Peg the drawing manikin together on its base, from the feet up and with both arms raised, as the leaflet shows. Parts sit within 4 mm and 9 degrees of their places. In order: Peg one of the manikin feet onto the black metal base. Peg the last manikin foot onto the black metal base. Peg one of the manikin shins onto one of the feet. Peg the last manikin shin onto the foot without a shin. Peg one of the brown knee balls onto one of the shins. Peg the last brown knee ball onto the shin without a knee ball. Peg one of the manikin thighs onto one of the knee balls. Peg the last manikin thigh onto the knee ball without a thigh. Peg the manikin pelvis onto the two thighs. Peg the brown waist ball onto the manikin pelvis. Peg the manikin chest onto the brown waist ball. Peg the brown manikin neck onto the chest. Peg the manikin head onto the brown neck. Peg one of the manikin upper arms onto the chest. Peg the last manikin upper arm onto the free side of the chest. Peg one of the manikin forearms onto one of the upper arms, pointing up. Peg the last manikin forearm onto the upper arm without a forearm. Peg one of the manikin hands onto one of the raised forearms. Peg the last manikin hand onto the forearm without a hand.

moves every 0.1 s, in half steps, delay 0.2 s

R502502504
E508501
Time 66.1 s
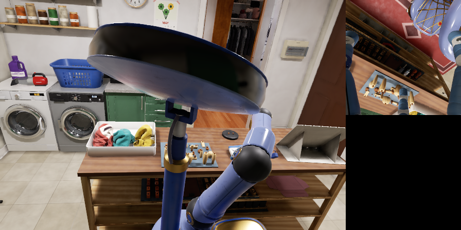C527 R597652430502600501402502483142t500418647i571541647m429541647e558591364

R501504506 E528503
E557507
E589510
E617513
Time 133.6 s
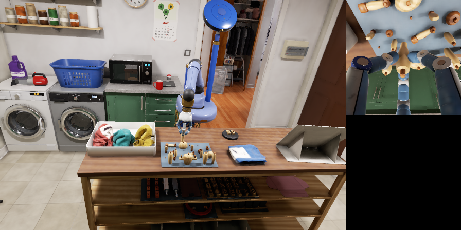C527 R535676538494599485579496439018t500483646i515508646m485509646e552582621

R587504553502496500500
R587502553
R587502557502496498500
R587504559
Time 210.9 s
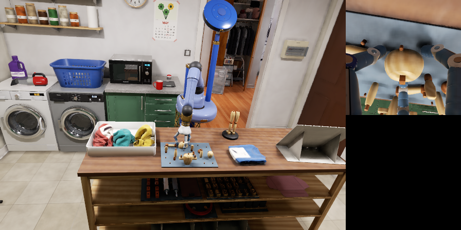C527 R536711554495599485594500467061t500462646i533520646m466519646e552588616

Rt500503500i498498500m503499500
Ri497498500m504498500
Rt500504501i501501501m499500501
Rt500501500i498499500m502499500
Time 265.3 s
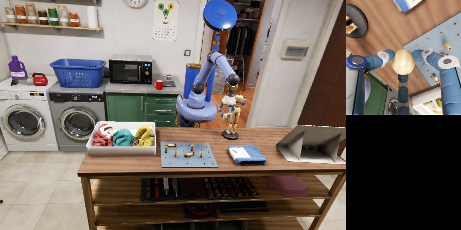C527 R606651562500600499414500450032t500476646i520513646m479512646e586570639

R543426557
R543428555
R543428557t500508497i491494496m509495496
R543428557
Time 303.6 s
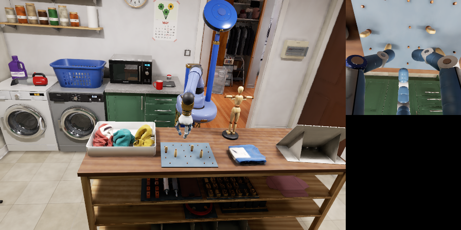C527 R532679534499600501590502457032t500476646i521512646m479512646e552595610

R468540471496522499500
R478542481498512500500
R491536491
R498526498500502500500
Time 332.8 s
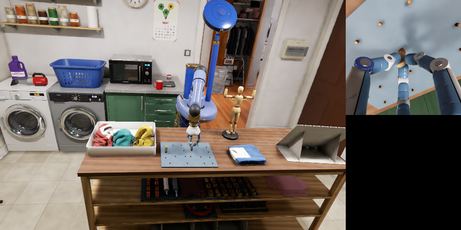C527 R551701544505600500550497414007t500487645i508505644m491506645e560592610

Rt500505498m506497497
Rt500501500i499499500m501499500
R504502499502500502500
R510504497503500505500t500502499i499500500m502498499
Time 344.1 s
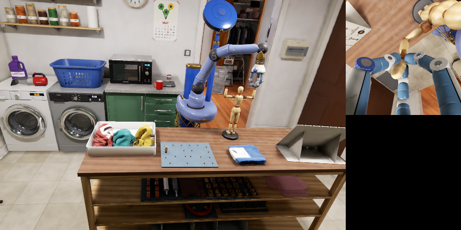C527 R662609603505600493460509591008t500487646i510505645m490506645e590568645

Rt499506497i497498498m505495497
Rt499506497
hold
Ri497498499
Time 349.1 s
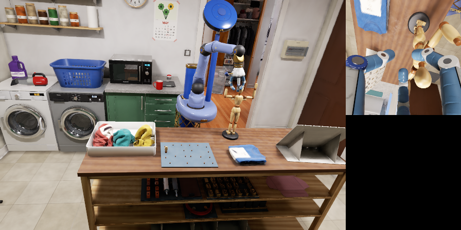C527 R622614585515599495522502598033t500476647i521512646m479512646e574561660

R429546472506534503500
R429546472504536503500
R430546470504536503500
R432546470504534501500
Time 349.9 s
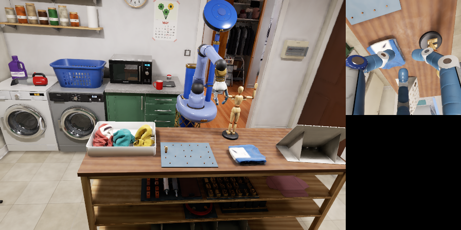C527 R591635572511599496570495572033t500476647i521512646m479512646e569563654

R430548468504534503500
R432548470504534503500
R433546470504536503500
R433546472502536502500
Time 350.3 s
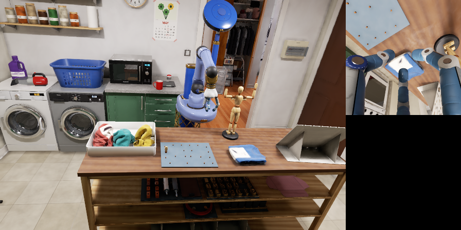C527 R575645565509600497587494550033t500476647i521512646m479512646e565565646

R433546472501534504500
R432546470501536504500
R430548468502536502500
R428548468502534502500
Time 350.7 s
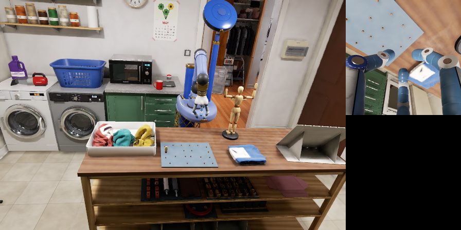C527 R560656559506600498597494524033t500476647i521512646m479512646e561569638

R428546470502534502500
R429544472502536502500
R431546472501536504500
R432546470501536504500
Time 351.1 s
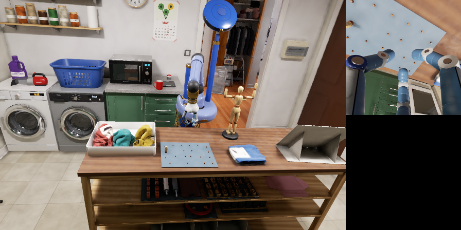C527 R544666552505600499600495497033t500476647i521512646m479512646e555576628

R434546468499536504500
R433548470499534504500
R433548472500534502500
R433546470500536502500
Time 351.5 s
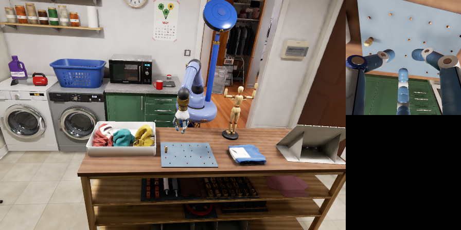C527 R528677545502600500595498469033t500476647i521512646m479512646e550586618

R435542473499534504500
R443542478499530504500
R460542482500520502500
R474544486500512502500
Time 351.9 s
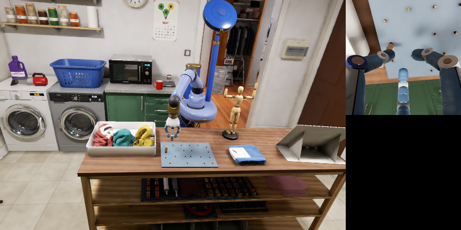C527 R513687539501600501584500445033t500476647i521512646m479512646e543599610

R487536492
R498526498
R502514500498500500500
hold
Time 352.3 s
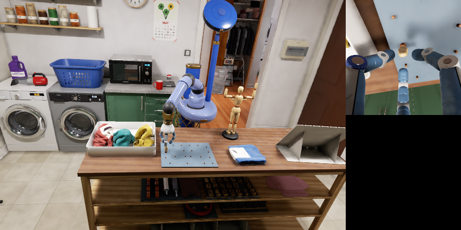C527 R506696536500600501577501436033t500476647i521512646m479512646e540608606

hold
hold
hold
R498514500
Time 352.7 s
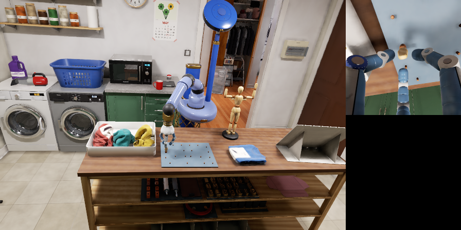C527 R507698536500600500577500436033t500476647i521512646m479512646e540608606

R498530498
R498546498
R498556498
R498546500
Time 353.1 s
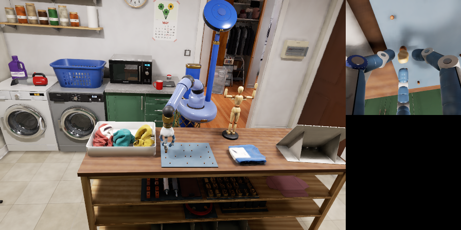C527 R506703536500600500577500436033t500476647i521512646m479512646e539610605

R498530500
hold
R500504500
hold
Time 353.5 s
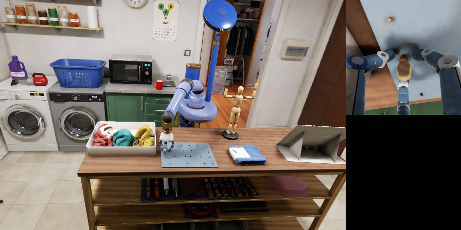C527 R506712536500600500577500436033t500476647i521512646m479512646e538616603

Rt500503500i498500500m502499500
Rt500508500i494497500m507496500
Rt500512500i490495500m510494500
Rt500503500i495497500m505497500
Rt500504498i495497498m505497497
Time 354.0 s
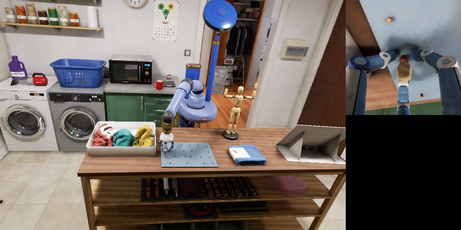C527 R506712536500600500577500436025t500481647i518511646m482510647e538616603

Rt500507497i491495496m509495495
R500498500t500509497i491495496m510495496
R500496500
R500492500
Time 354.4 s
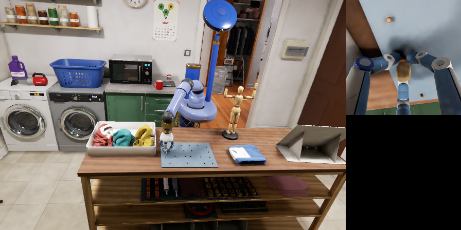C527 R506712536500600500577500436011t500487646i512507645m489506645e538616603

R500486500i492495496m507496496
R500480502
R500470502
R500460502
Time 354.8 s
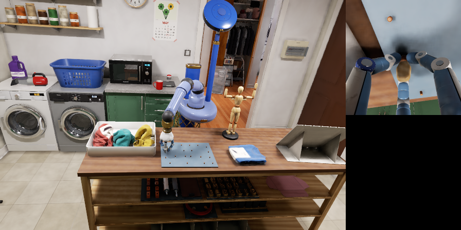C527 R506710536500600500577500436010t500487646i512507646m489506646e538615603

R500462500
R500468498
R502482500
hold
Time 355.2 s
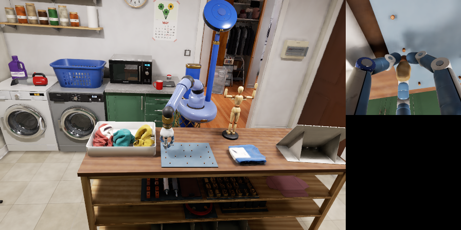C527 R506702536500600500577500436010t500487646i512507646m489506645e539611605

hold
hold
R507490505
R519476511
R539460524
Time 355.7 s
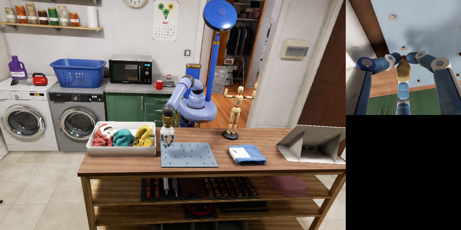C527 R506701536500600500577500436010t500487646i512507646m489506645e539610605

R556446534e544428529
R565436540502502500500e550424535
R567432540
R567434542
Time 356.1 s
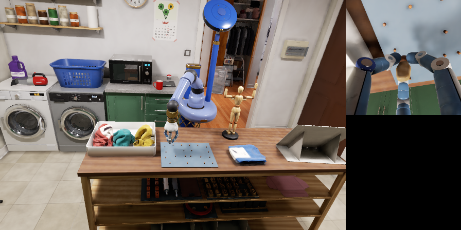C527 R514692541500600500577500436010t500487646i512507646m489506645e545598610

R569434544
R570434544
R569434544
R567432542
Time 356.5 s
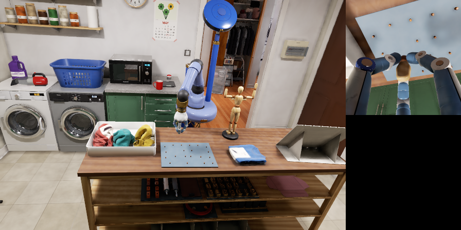C527 R529678550499600500577500436010t500487646i512507646m489506645e555582620

R567430542m508497496
R567430544
R566428546
R566432546
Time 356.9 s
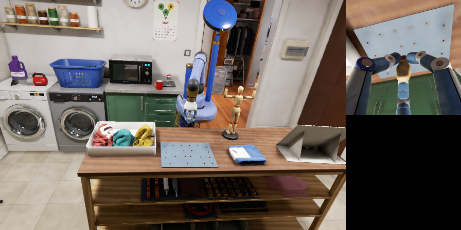C527 R544663559499600500577500436010t500487646i512507646m489506645e563571634

R567436544504500499500
R567436542
R567436542
R567436542502502500500
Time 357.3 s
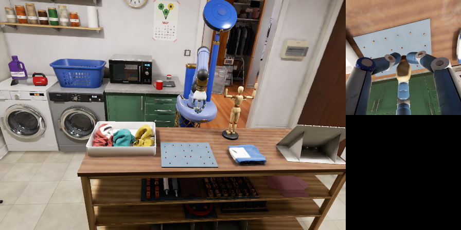C527 R559648569499600500576501436010t500487646i512507646m489506645e568565648

R567436542
R567434542
R567432542
R567432540
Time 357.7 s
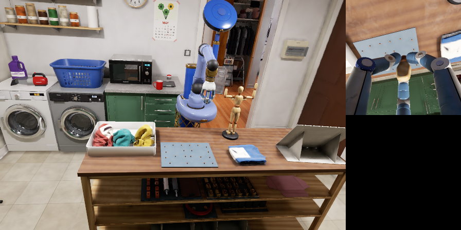C527 R574634579499600501576501435010t500487646i512507646m489506645e571561659

R569432540
R569434540
R567434538
R564438535504500499500
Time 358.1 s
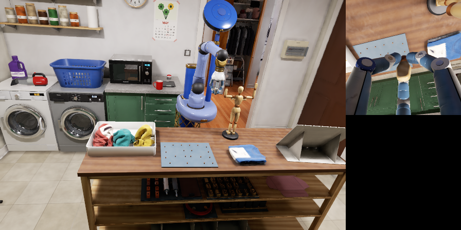C527 R589619588499600501576501435010t500487646i512507646m489506645e572560667

R558442534
R550456531
R542476528i491497496
R527508520
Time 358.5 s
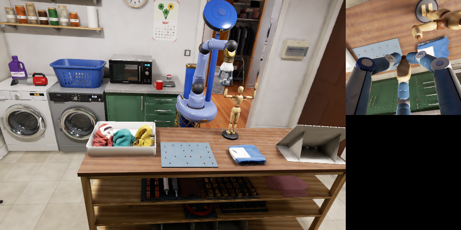C527 R603605596499600502576502435010t500487646i512507646m489506645e574560669

R515534510
R505536505
R502526502
R500512502
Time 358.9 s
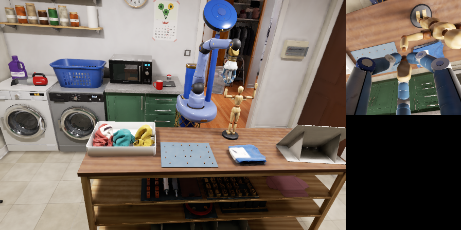C527 R609606600499600503576502435010t500488646i512508646m489507645e574560670

hold
hold
hold
hold
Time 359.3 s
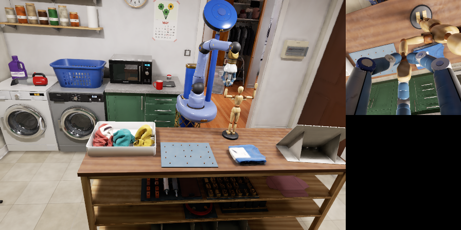C527 R609610601499600503576502435010t500488646i512508646m489507645e574560671

R498502500
R496504499
R496506499
R498508500
R500510500
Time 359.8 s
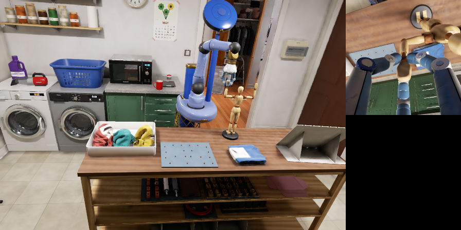C527 R609610601500600503576502435010t500488646i512508646m489507645e574560671

R500512500
Ri491495495m509498496
hold
hold
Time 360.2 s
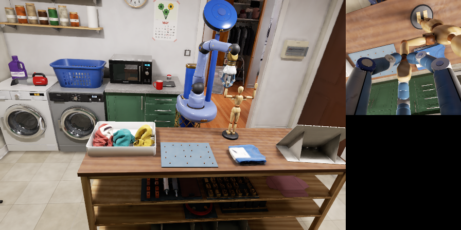C527 R609613601499600503576502435010t500488646i512508646m489507645e573560672

R502504500500498500500
R504508501t500504498i493497497m506498497
Rt500501499i498499499m502499499
Rt500499500i501500500m499500500
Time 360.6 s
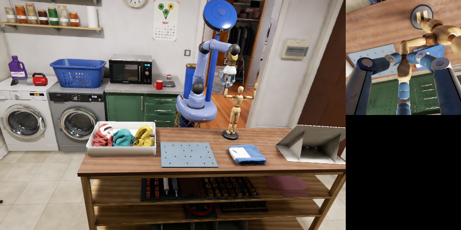C527 R609613601499600503576502435010t500488646i512508646m490507645e573560672

Rt500499500i501501500m499501500
Rt500498500i501501500m499501500
Rt500497500i502501500m498501500
Rt500494500i505503500m495503500
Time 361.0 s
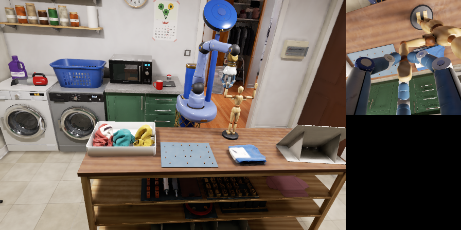C527 R609614601499600503576502435014t500486646i514508646m488508646e573560672

Rt500491500i507504500m492504500
Ri505503500
Rm495502501
Rt500498501
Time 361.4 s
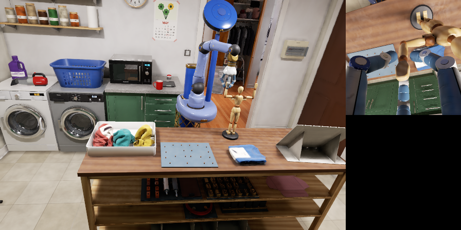C527 R609614601499600503576502435027t500479646i519511646m483511646e573560672

hold
Ri501500500
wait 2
R500486500
R500470500
R500452500500498500500
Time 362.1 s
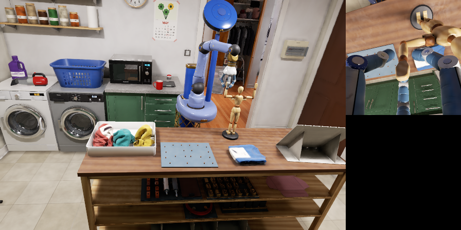C527 R609613601499600503576502435033t500475647i521512646m479512647e573560672

R499438504500496500500
R492438513500486500500
R482448526500474500500t500498500i502501501m497501500
R472466540500468500500t500492500i507504501m493504500
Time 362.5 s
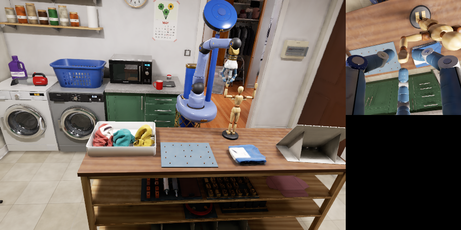C527 R609602601500600502578502438033t500475647i521512646m479512647e574560670

R464484552500468500500t500487500i512507500m488507500
R464496557500468500500t500483500i515509500m485509500
R464504557500468500500t500482500i516509500m484509500
R462508553500468500500t500482500i516509500m484509500
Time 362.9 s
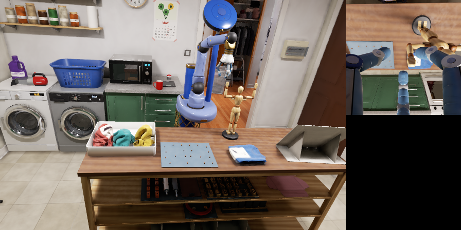C527 R603596611500600501591501458051t500466647i529517647m471517647e572560678

R460510551500468500500t500482500i516509500m484509500
R460510551500468502500t500482500i517510500m483510500
R462508553500466502500t500483499i517510499m483510499
R464508554502468500500t500483499i516510499m484510499
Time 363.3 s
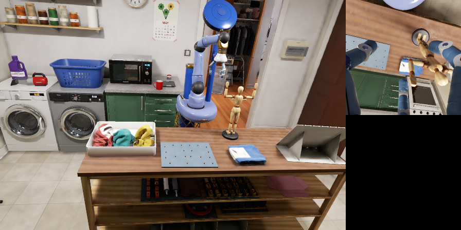C527 R594598623500600500598500482096t500443647i548528647m452528647e567562693

R464510552502468500500t500484499i515509499m485509499
R469508548500472502500t500490500
R474506541500478502500t500495500
R482506528502486500500t500498500
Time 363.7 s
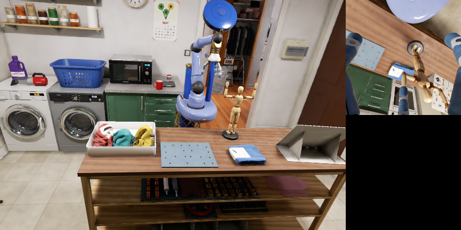C527 R586600635500600500600500507142t500421646i568540646m432540646e561566705

R490504517502492500500
hold
R500500502
R500500500500500500500
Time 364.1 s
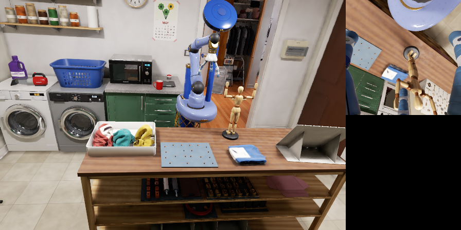C527 R583601640500600500598500517142t500418646i571541646m429541646e557569711

hold
hold
hold
hold
hold
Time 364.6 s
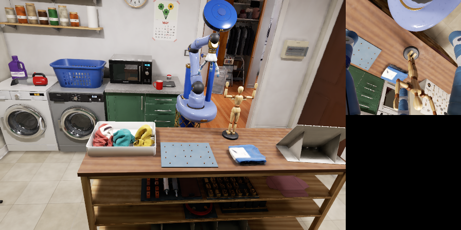C527 R583601641500600500598500517142t500418646i571541646m429541646e557569711

hold
hold
hold
hold
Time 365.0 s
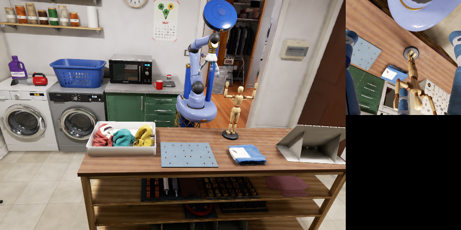C527 R583601641500600500598500517142t500418646i571541646m429541646e557569711

hold
hold
hold
hold
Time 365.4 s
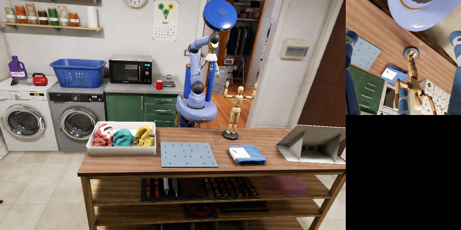C527 R583601641500600500598500517142t500418646i571541646m429541646e557569711

done
